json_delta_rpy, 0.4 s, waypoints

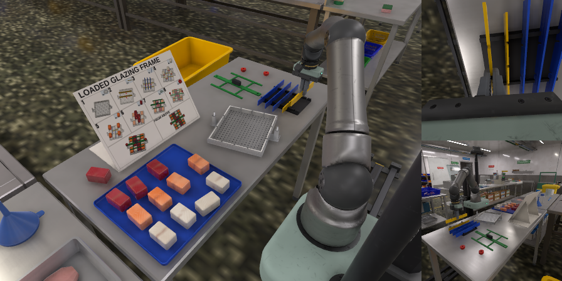R 379 -550 80, 0 0 -100, 100 -2 0, 3. Base. Camera -8 547 749, 48 -58 -65, -78 -63 -1

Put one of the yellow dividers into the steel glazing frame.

{"arm": {"position": {"x": 15.9, "y": 62.7, "z": 33.9}, "rotation": {"roll": 0.2, "pitch": 0.2, "yaw": -12.6}, "grip": 0.00}}
